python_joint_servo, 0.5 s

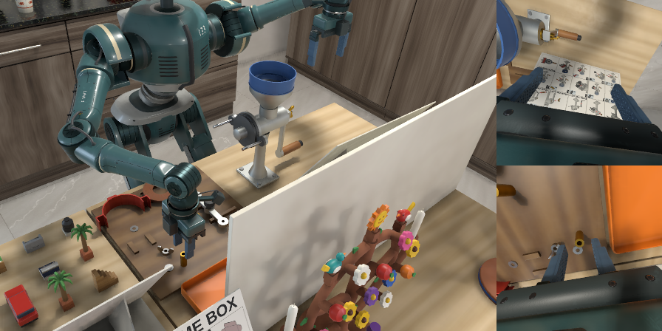R joints 72 39 -66 66 -108 97 -66, 574 -308 853, -1 -1 -100, 100 0 -1, 39. L joints 128 47 -97 88 116 -111 44, 440 265 1150, 0 0 -100, 0 100 0, 110. Torso joints 330. Base. Camera 1192 -697 1682, -58 54 -62, 64 77 7
right.servo_j([1.261, 0.674, -1.145, 1.154, -1.890, 1.689, -1.157])
right.gripper.move(0.039)
left.servo_j([2.232, 0.827, -1.696, 1.538, 2.019, -1.941, 0.770])
left.gripper.move(0.110)
torso.move(0.330)
base.move(0.000, 0.000, 0.000)

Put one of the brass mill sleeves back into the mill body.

right.servo_j([1.232, 0.670, -1.154, 1.141, -1.900, 1.650, -1.162])
right.gripper.move(0.026)
